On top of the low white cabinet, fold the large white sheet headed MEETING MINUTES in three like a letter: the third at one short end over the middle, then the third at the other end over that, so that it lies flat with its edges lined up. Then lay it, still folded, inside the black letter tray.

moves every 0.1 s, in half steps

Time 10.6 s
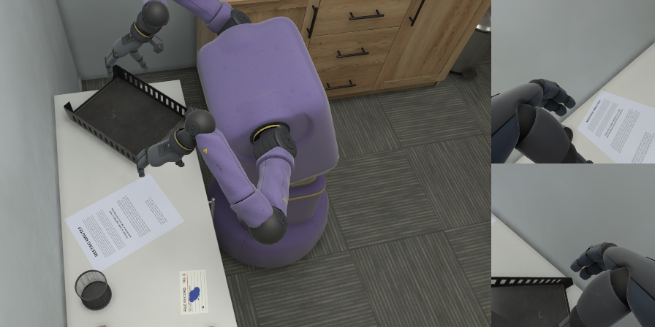C557 R439773506499600500403499476082t517489604i526592607m507592607e456747586 L473770418501600500597499525083t517511604i526408607m507408607e541765378

R501498503 L501498503
Lt509494502i500497499m500497499
Lt536472499i500489497m500489497
Lt550446486i500473488m500473488
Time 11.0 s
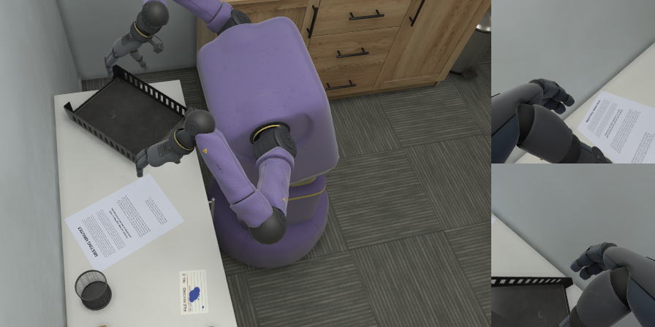C557 R439773506499600500403500476082t517489604i526592607m507592607e456747586 L473770418501600500597499525080t540496606i526401605m507401605e541765378

Lt538428469i500473486m500473486
Lt502426460i500479486m500479486
Lt484449470i500489491m500489491
Li500493494m500493494
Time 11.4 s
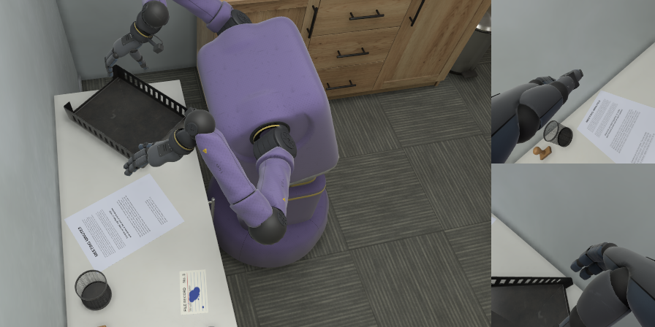C557 R439773506499600500403500476082t517489604i526592607m507592607e456747586 L473770418501600500597499525029t563420566i526376590m507376590e541765378

Lt489493498i500495495m500495495
Lt496498500
Rt509506502i500503499m500503499
Rt536528499i500511497m500511497 Li500499499m500499499
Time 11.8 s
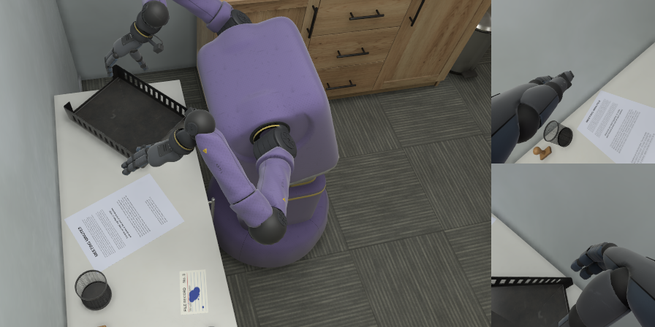C557 R439773506499600500403500476082t522492605i526594606m507594606e456747586 L473770418501600500597499525026t553413564i526371585m507371585e541765378

Rt550554486i500527488m500527488
Rt538572469i500527486m500527486
Rt502574459i500521486m500521486
Rt484551469i500511491m500511491
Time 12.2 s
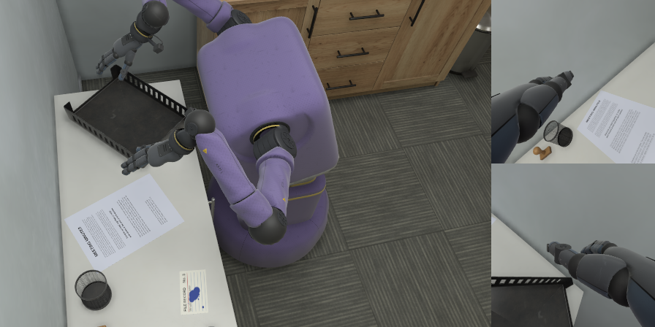C557 R439773506499600500403500476035t567572572i526623591m507623591e456747586 L473770418501600500597499525027t553413564i526370585m507370585e541765378

Rt484525484i500507494m500507494
Rt492509494i500505495m500505495
Rt495504498
R504492501t496501501 L504490501
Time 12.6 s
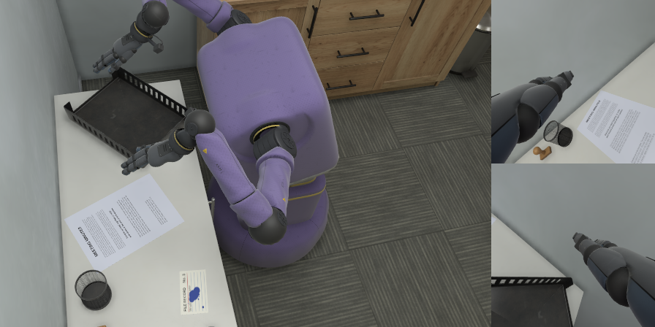C557 R439773506499600500403500476025t554588562i526629586m507629586e456747586 L473770418501600500597499525027t553413564i526370585m507370585e541765378

R506480502499500502500t498500501i500501499m500501499e490508492 L506478502499500502500e485500500
R507464503t500500501e489506489 L507464505e480492501
R506452502e494496487 L505454504e481482503
R506444502t499500500e500490485 L506444502e478474506
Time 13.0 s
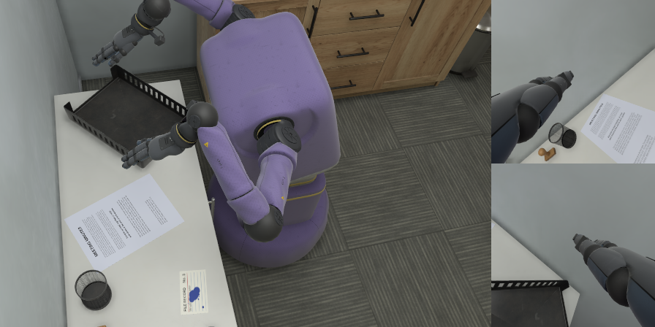C557 R440764506499600500403499476026t553588563i526630585m507630585e455747584 L474762418500600500597500525027t553413564i526370585m507370585e539762379

R503448503t498501500e503484488 L504446501500500500500e484470509
R501454503e506480491 L501454503e490468509
R501458503e507480494 L501458503e493470508
R502458501499500502500e506480491 L501460503e493472508
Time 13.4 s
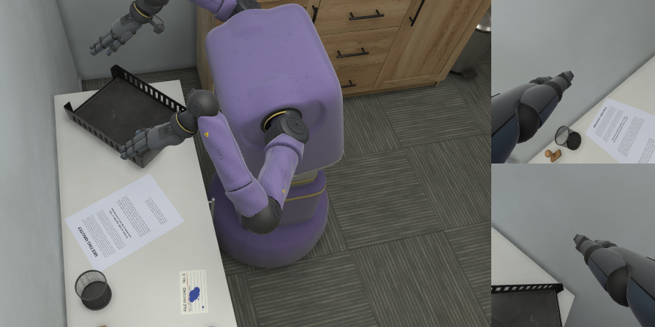C557 R440755507499600500403499476026t552588563i526630585m507630585e456742582 L474752418500600500597500525027t553413564i526370585m507370585e537756381

R502456501t500500501e507478492 L501456503e493470508
R499458502e507478492 L501456503e493470508
R499462502t499500500e507480492 L499460502e493470508
R499466502e504484491 L499466502e493474508
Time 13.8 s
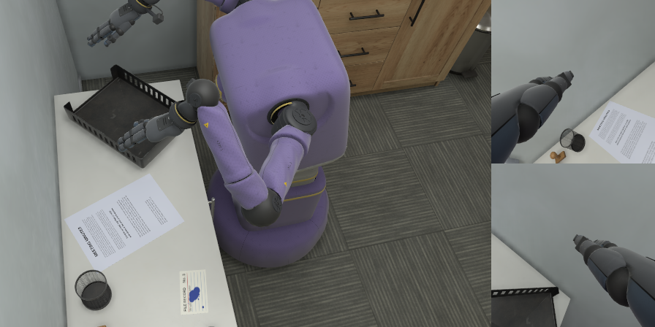C557 R440746506498600500403498476026t551588564i526630585m507630585e458737580 L474744418500600500597500525027t553413564i526370585m507370585e536749382

R499464502e504486491 L499464502e491478512
R500466500501500498500e504488489 L499464502500500500500e492478510
R499474502e503496488 L499474502e490486509
R497490501e496512488 L497490501e486502507
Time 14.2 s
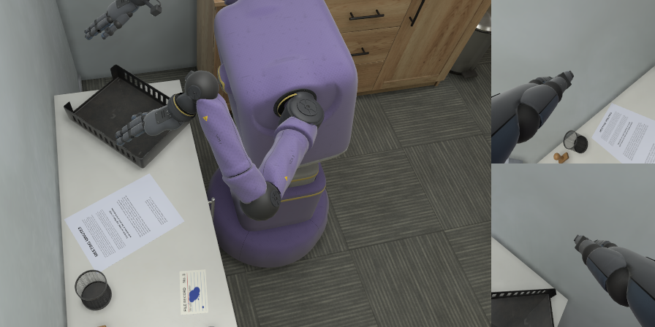C557 R439740506499600500403499476026t551588563i526630585m507630585e459734578 L474738418500600500597500525027t553413564i526370585m507370585e534744384

Re495516490
hold
L504494501500500500500
L506494502
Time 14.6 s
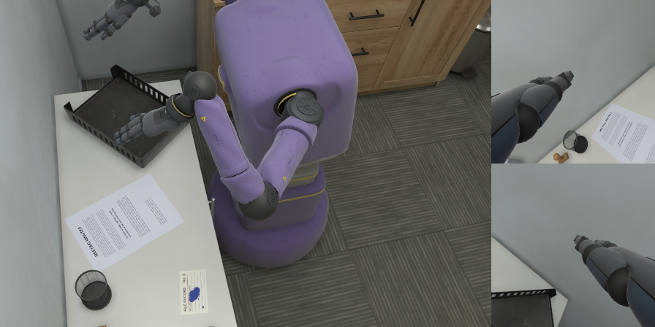C557 R439741506499600501403499476026t551588563i526630585m507630585e458736577 L473738418501600500597499525027t553413564i526370585m507370585e533745384

R505498504500498500500 L503498503
R509514504500490500500e499504519 L502518505
R516536504501480498500e498508532 L503544508501502498500e524510488
R522560504503468497500e498516544 L505574510500504496500e544510481
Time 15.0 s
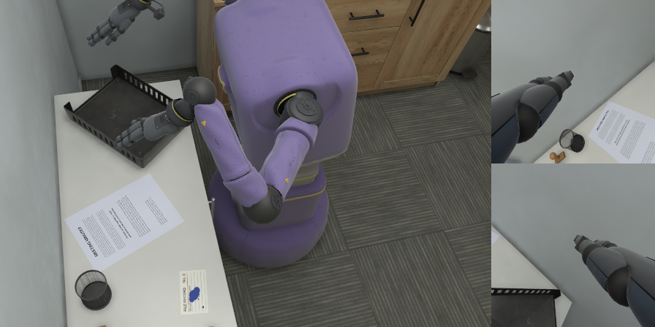C557 R441747506500600501406500466026t551588563i526630585m507630585e458736581 L473745419502600500597498524027t553413564i526370585m507370585e536746383

R528580505504456495500e494536547 L506596511500504494500e544526481
R531590504504452495500e492556542 L507610514502504494500
R528594500504452495500e492566531 L505612515502504494500
R522592498504452495500 L499610513502504494500
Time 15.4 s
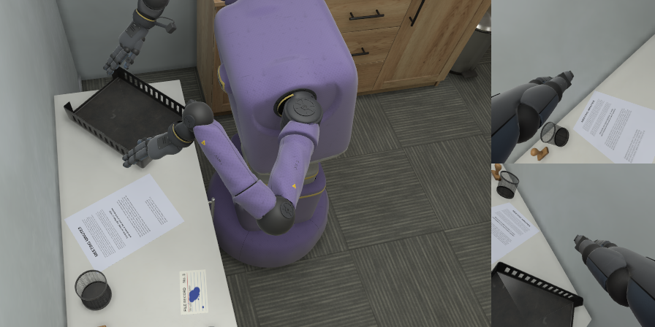C557 R446764507502600505421504439026t551588563i526630585m507630585e457746589 L474766421506600501598494521027t553413564i526370585m507370585e544754379

R520590497504450495500e497574518 L496608511501506496500
R517590494506450496500e499572513 L491608507501506496500
R514590491506450496500 L489610506502504494500
R514590486504452495500 L492614510502504494500
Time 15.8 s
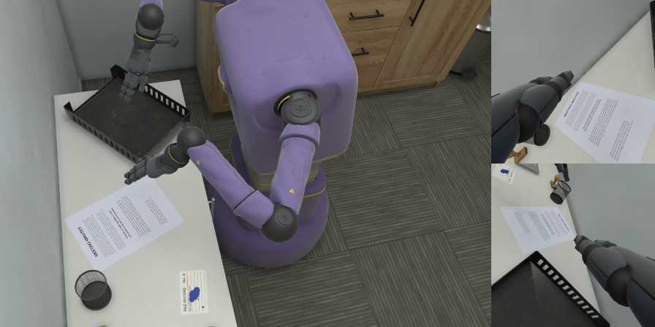C557 R449784505502599511449510415026t551588563i526630585m507630585e457761592 L472790423510600502598490518027t553413564i526370585m507370585e547762379

R513592484504452495500 L499616513500504494500
R512590481506452496500 L509616516500504496500
R511588478504452495500 L516614519501504496500
R507574481503460497500 L522610521501504496500
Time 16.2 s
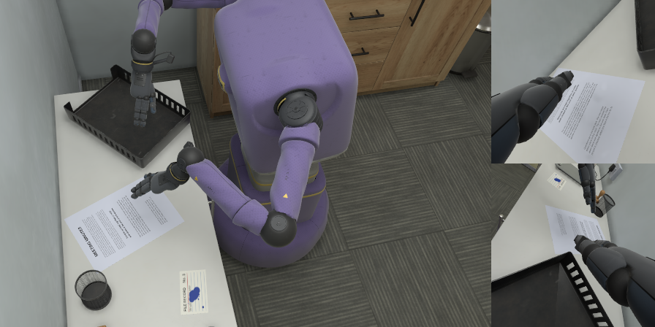C557 R452807500501599516487516402026t551588563i526630585m507630585e457773589 L474819426514599502598485514027t553413564i526370585m507370585e548771380

R504554484503470497500 L522606521501504496500
R503528493501484498500 L515588517501504496500
L509564510
L504532506499502497500
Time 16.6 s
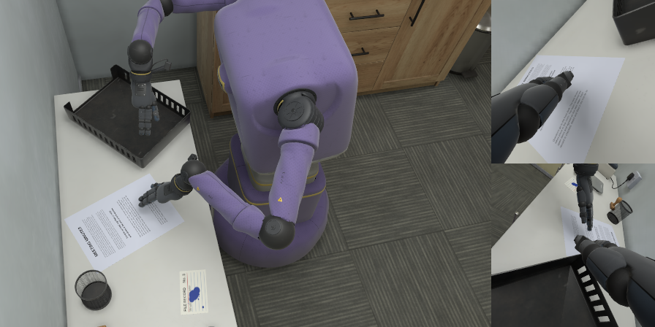C557 R452813499501599517497517401026t551588563i526630585m507630585e458777587 L476837429517599502598483512027t553413564i526370585m507370585e548778381

hold
L499498502500500500500
hold
L502496501
hold
R504496501
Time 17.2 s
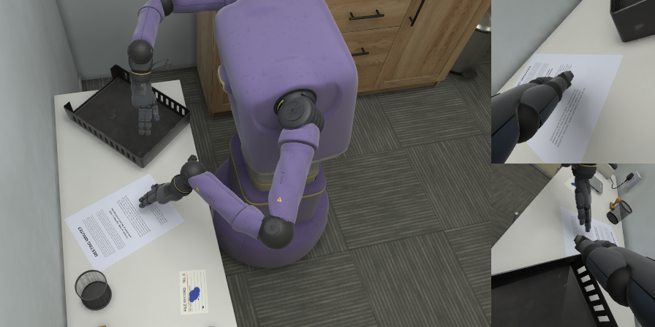C557 R452812499501599517497517401026t551588563i526630585m507630585e458777587 L476838429518598502598482511027t553413564i526370585m507370585e548779382

R503494503
hold
hold
hold
L501520496
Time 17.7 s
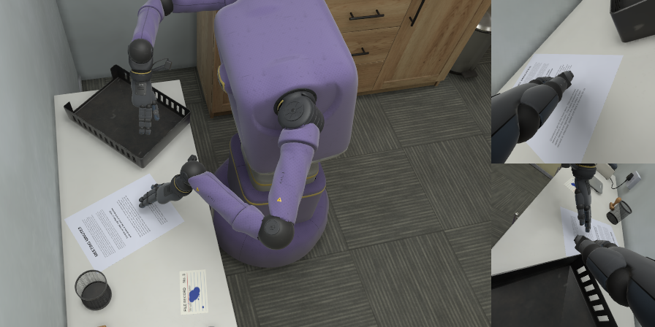C557 R452812499501599517497517401026t551588563i526630585m507630585e458776587 L476837429518598502598482511027t553413564i526370585m507370585e548779381

L503544493
L504548495
R503498499 L505536498
R508498484502496501500 L517518494499506502500m500499499
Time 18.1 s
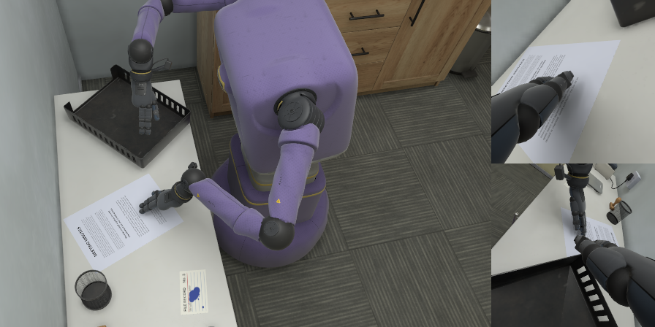C557 R452812499501599517497517401026t551588563i526630585m507630585e458776587 L476846428516599502598484511029t553413564i526369583m507369583e549782382

R514502465504494501500 L537512487501516498500i500501502m500501500
R519506445506490500500 L556508477500526496500i500503504
R521512431506488500500 L569506471500532496500t499499500i500504505
R518520427506486502500e503496415 L575506469500534496500m500503503
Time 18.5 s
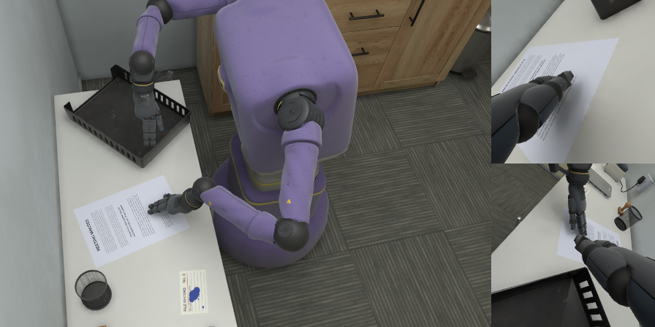C557 R456814488499598521504521402026t551588563i526630585m507630585e458776574 L485847423514599499599486494030t553413564i526367580m507367580e559777379

R515524430506486502500 L575506469500534494500t500500499i500505506m500503504
R510528435504484501500 L572504470500534494500i500506507m500504505
R507534438502484501500 L572504470498536493500t499499500i500505506m500505506
R502540445500484500500 L569506471498536495500i500507508m500505506
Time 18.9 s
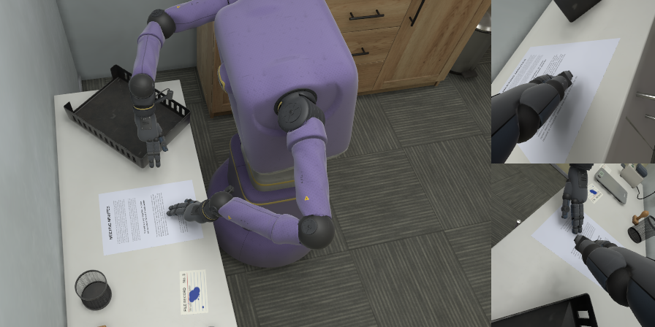C557 R458820475496597524513524404026t551588563i526630585m507630585e461777558 L498847418514599495595486472029t552412563i526367581m507367581e572767378

R499544448500482500500e523504436 L567506471498534495500i500506506m500505506
R492552450500482500500e526500435 L567506473498534493500i500505506m500506508
R484556453499484502500e533508432 L564506474498534493500i500506506m500507508
R484550466497486501500e534516440 L552506477497530492500i500506507m500507509
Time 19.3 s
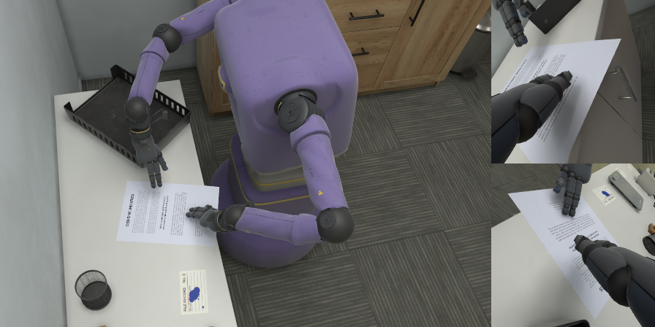C557 R456832462493597524527525407026t551588563i526630585m507630585e467778543 L512846411511599492583486446028t552412563i526368582m507368582e582759379

R485536477497488501500e530512452 L539506483497522492500m500506507
R492518488 L527508491497512492500i500506507m500506507
R499506497 Li500507508
hold
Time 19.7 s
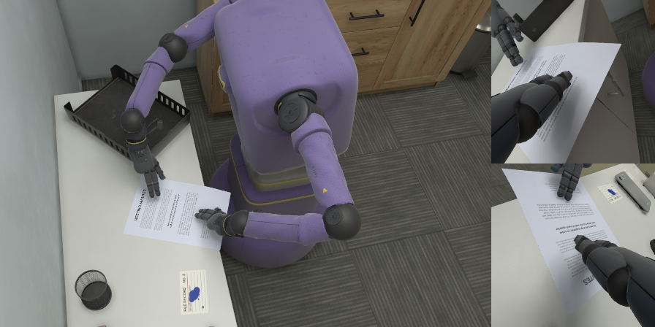C557 R454838459492597523532524408026t551588563i526630585m507630585e471780537 L516846409510599491578487439028t551412563i526369582m507369582e584756379

Lm500506508
hold
Li500508509m500508509
Li500508509
hold
Re501502496 Li500508509e484504496
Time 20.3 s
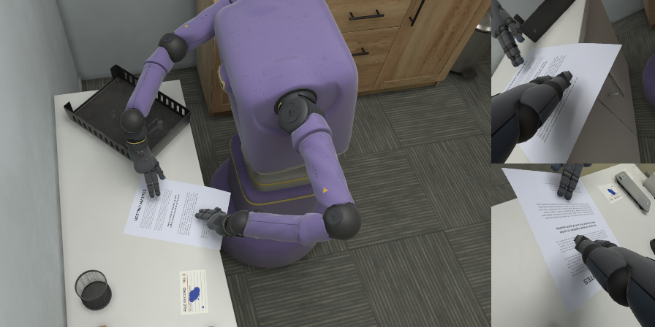C557 R454838459492597523532524408026t551588563i526630585m507630585e471780538 L516846409509599491578487438027t551412563i526370584m507370584e584756379

Li500508509m500508509
hold
Re501500496 Li500509509e486504497
Li500508509m500508508
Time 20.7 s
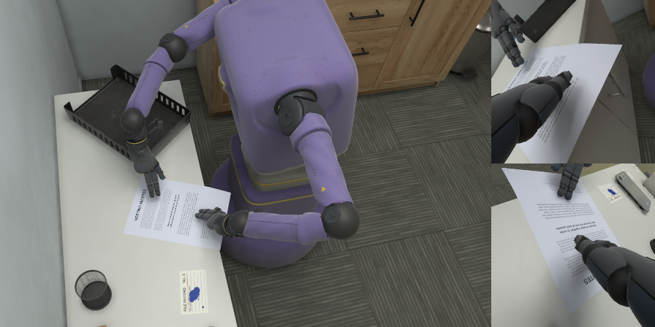C557 R454838459492597523532524408026t551588563i526630585m507630585e471780538 L516846409509599491578487438026t551412563i526370584m507370584e583755379

hold
L512510498i500508509m500508508e487504499
Le484500496
R501496503 L512510498495500490500
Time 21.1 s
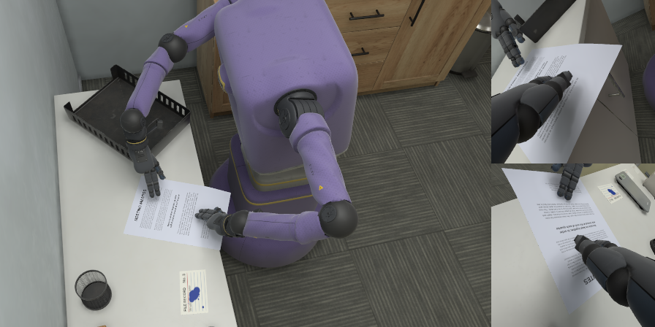C557 R454838459492597523532524408026t551588563i526630585m507630585e471781538 L516846409509599491578487438026t551412563i526370584m507370584e581753379

Li500509509e491506496
hold
L512510496e486504497
Le484496496
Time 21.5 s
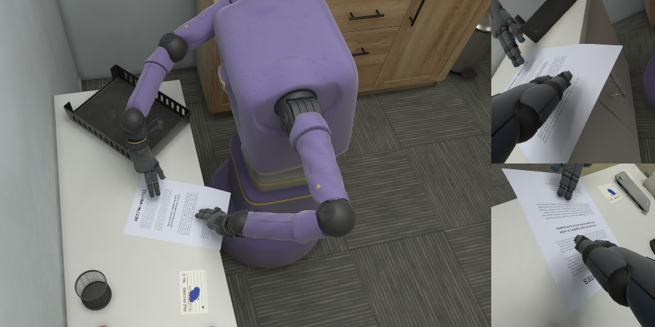C557 R454838459492597523532524408026t551588563i526630585m507630585e471780538 L515846409509599491578488438026t551412563i526370585m507370585e579751378

L514510497
Le484504498
L518510498
L526508500m500508509
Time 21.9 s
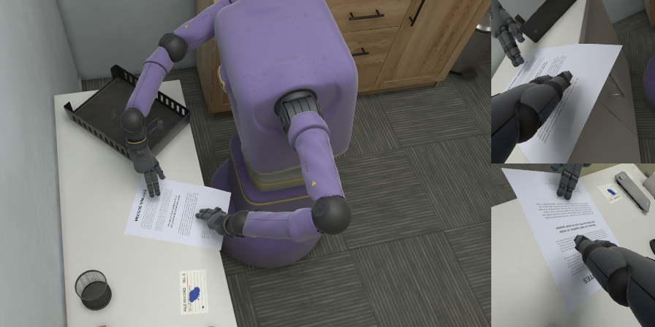C557 R454838459492597523532524408026t551588563i526630585m507630585e471780538 L516846409509599491578488438026t551412563i526370584m507370584e576747378

R504508501 L527502502495500490500
R504524501 L520490504495498490500
R504534501 L517478505498496495500m500507507
R502532501 L519468505506492502500i500505505e487444510
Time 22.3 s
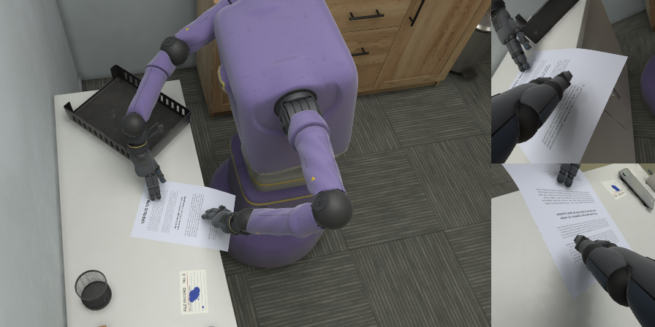C557 R454843458492597523532524408026t551588563i526630585m507630585e472783537 L520843410510599492579488440019t551412563i526377592m507377592e575742379

R501522503 L524472499508488512500i500498498m500498498e463430518
R502512505e508504490 L533488498510490517500i500494493m500494494e449442514
R502510505e503504493 L540502501515496521500i500493493m500493493e474480507
Ri500497503m500497503 L543506504519496523500e503504499
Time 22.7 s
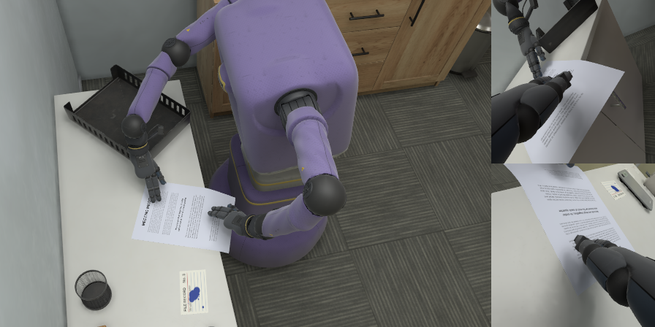C557 R454845458492598520532522408029t551588563i526632581m507632581e473784536 L526842410496600502583505445025t552412563i526371586m507371586e568731381

L542504502516496524500e515516495
Ri500496505m500496505 L553516502518494526500e523542490
Ri500496505m500495505 L572540498524492537500i500499499m500499499
Ri500495506m500495506 L575566500526494543500i500500499m500500499
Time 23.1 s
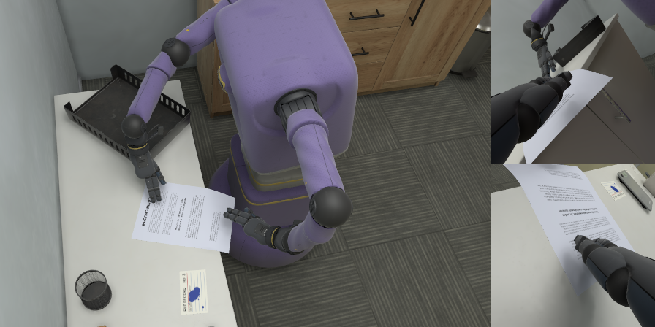C557 R454845458492598520532521408028t551588563i526632582m507632582e473784537 L536846410476596514582528450026t551412563i526370585m507370585e574740379

Ri500495506m500495506 L554586504522496537500
Ri500495506m500495506 L522590509516496526500
Ri500495507m500495507 L494580509509498514500
Rm500494507 L468558509503500508500
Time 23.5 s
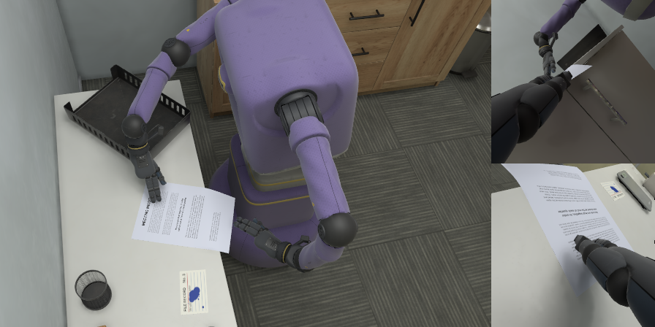C557 R454845457492598520532521408027t551588563i526631583m507631583e473784537 L542865412456586526575551457026t551412563i526370584m507370584e584768380

Ri500494507 L440530511i500500501m500500501
R501508509508500501500 L434502510
L451478509
Ri500494506m500494506 L476458506
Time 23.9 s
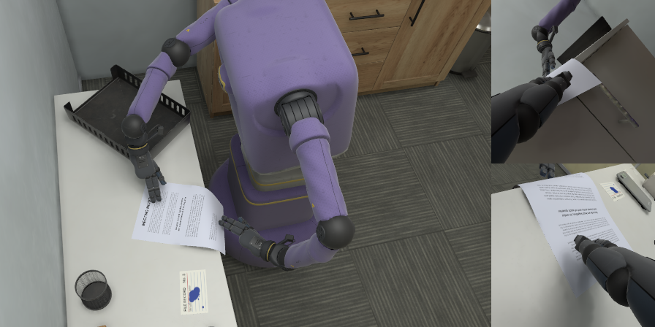C557 R454844457492598520532521408027t551588563i526630584m507630584e473784536 L530866413455586526574552457026t551412563i526370585m507370585e584773381

L488442502i500500499m500500499
Rm500494507 L491436501i500499499m500499499
Ri500494506 L488436504i500500499m500500499
L481438505500500500500
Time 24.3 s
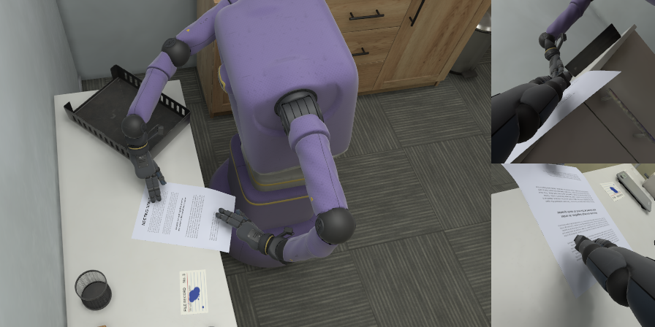C557 R454844457492598520532521408026t551588563i526630584m507630584e473784536 L527853414455586526574551457026t551412563i526370584m507370584e581760378

L472440506499500497500i500501501m500501501
Ri500495507 L464446505
L457454507497500497500
L450462508498500495500
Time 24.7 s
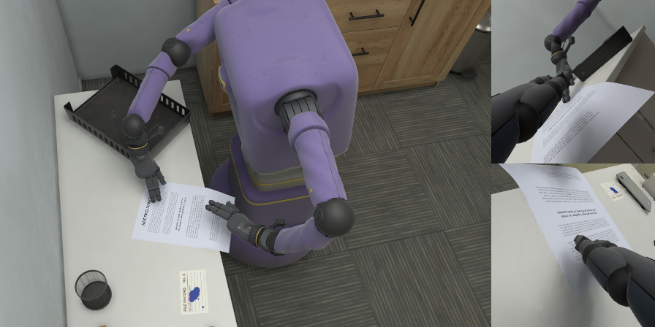C557 R454844457492598519532521408026t551588563i526630585m507630585e473784537 L518843415458587524576549456026t551412563i526371585m507371585e578750378

L445472508496500494500
L443482508494500493500
L444492510494500489500
L451506509494500489500
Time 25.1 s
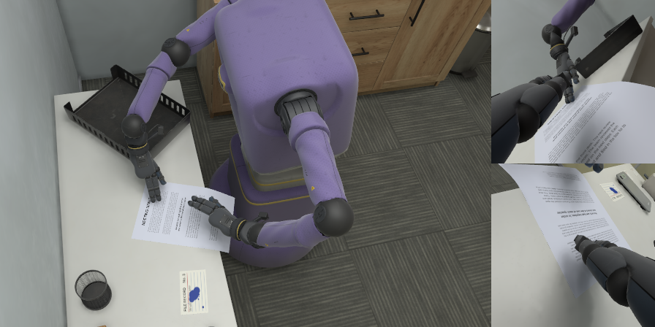C557 R454844457493598519532521408026t551588563i526630585m507630585e473784537 L506840416464591521579542455026t551412563i526371585m507371585e578750378

Ri500495505 L465524508494500489500
Ri500495505 L480534503492500488500
Ri500495505m500494505 L494536500491500486500
L502528501491500486500
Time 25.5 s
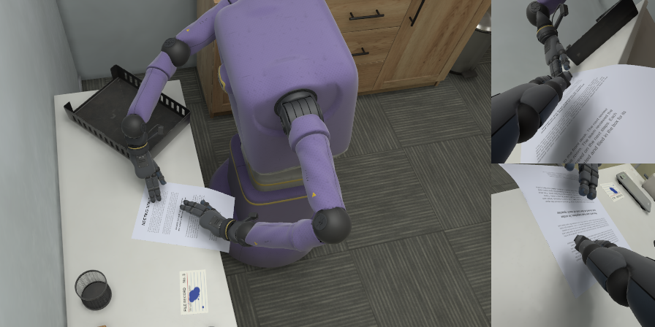C557 R454844457493598519532521408026t551588563i526630585m507630585e473784537 L503848416473595516582531453026t551412563i526371585m507371585e579759378

L504518500494500489500
L506510502496500494500
hold
hold
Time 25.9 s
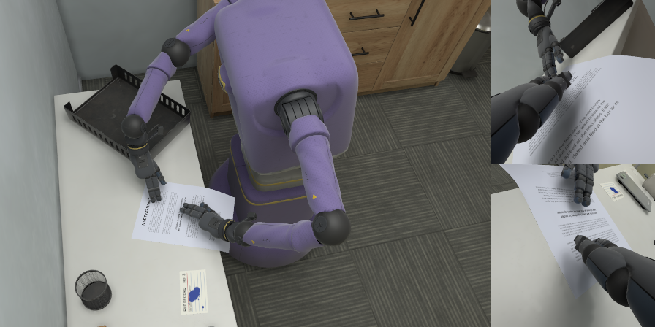C557 R454844457493598519532521408026t551588563i526629584m507629584e473784536 L503850416477596513584526452026t551412563i526371585m507371585e579762378

Rm500495506 L504496501
hold
hold
R497508514 L513488505
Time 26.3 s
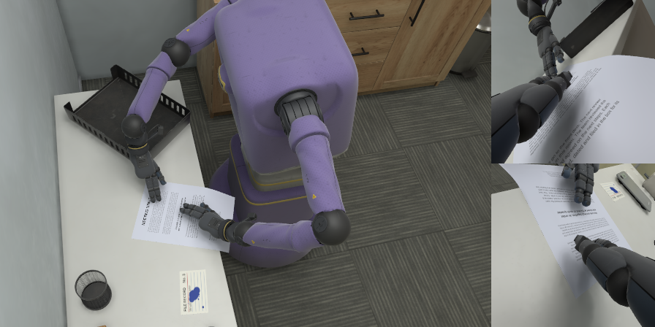C557 R454844457492598519532521408026t551588563i526630584m507630584e473784537 L503850415477596513584526452026t551412563i526371585m507371585e579762378

R492508516 L524482505500498500500
R489508517 L530478501500496500500
R486508518 L548480499501496503500
R482508519 L568480497500496504500
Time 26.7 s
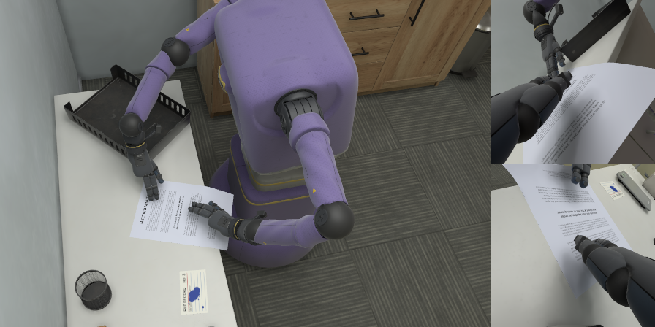C557 R452844459493598520533521408026t551588563i526630584m507630584e472784537 L512846415476596513584528454026t551412563i526371585m507371585e579753378

R481508521i500494506m500494507 L584486494502496505500
R481508521 L588494494504498506500
R487508516 L591506493507500509500
R493508512 L587516493507502514500
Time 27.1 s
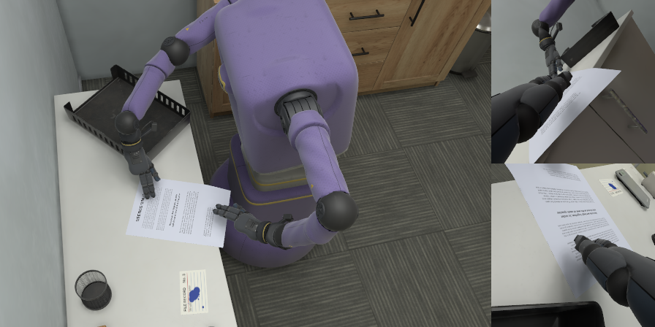C557 R449844460493598520533521408026t551588563i526630584m507630584e472784537 L530846413469594516583534456026t551412563i526371585m507371585e578744379

Ri500495506 L579536495509500516500
L572560496512500520500
Ri500495506 L545584501510500519500
L510596506509500514500
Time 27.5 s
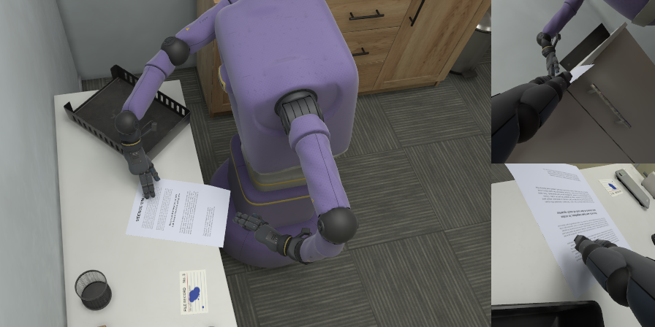C557 R449844460493598519533521408026t551588563i526630585m507630585e472783537 L542861413457587523577549459026t551412563i526371585m507371585e582760379

L486576507505500509500
L476544506500500504500
L464518505
L452506507
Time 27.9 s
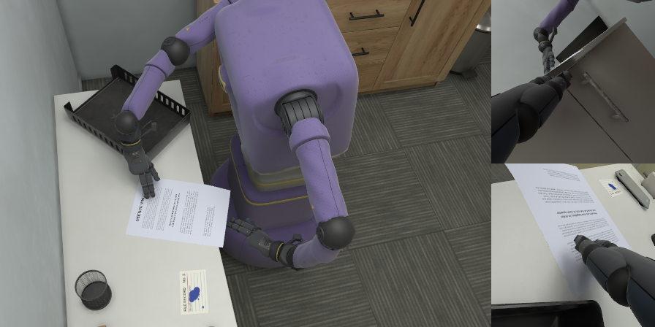C557 R449844460493598519533521408026t551588563i526630585m507630585e472783537 L536870414454586524575552460026t551412563i526371585m507371585e585774381

Rm500495506 L450500508
L458498507
L475496503
Ri500495505
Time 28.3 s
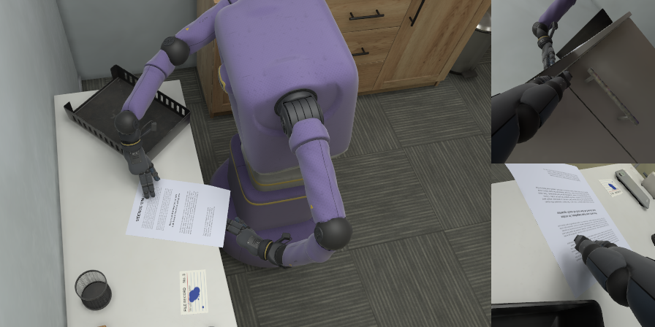C557 R449844460493598519533521408026t551588563i526630585m507630585e472783537 L528870415454586524576552460026t551412563i526371585m507371585e584776381

Rm500495505
Ri500496504
Ri500495505 L501498503
Ri500495505
L501496503
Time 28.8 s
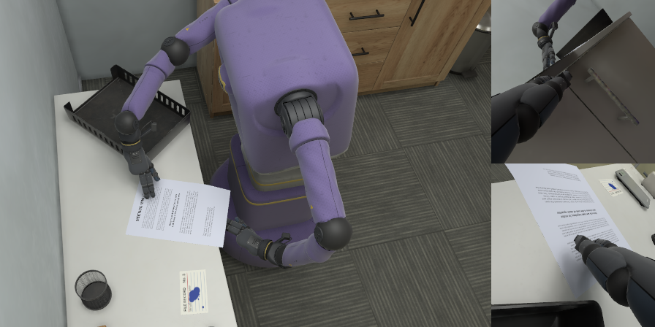C557 R449844460493598520533521408026t551588563i526630585m507630585e472783537 L528870415454586524576552460026t551412563i526371585m507371585e584776381

L502496505
hold
hold
hold
Ri500496505 L499484502
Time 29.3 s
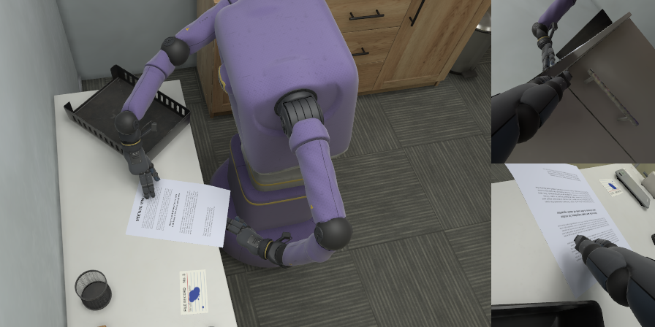C557 R449844460493598520533521408026t551588563i526630585m507630585e472783537 L528870415454586524576552460026t551412563i526371585m507371585e584776381

L499470504
L499454504
L496444505500498500500
L494440504
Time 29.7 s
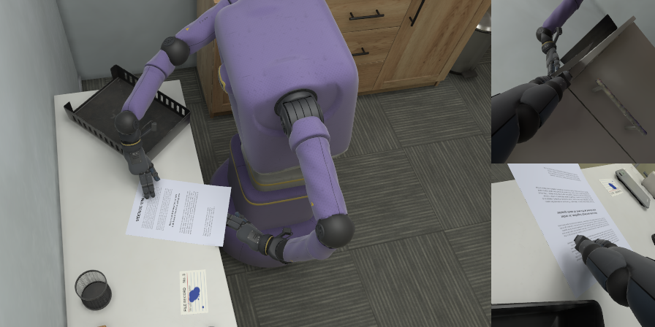C557 R449844460493598520533521408026t551588563i526630584m507630584e472783537 L528862416454586524576551460026t551412563i526371585m507371585e583768379

L490440503
L484442502
L477444504
L468448505499502497500
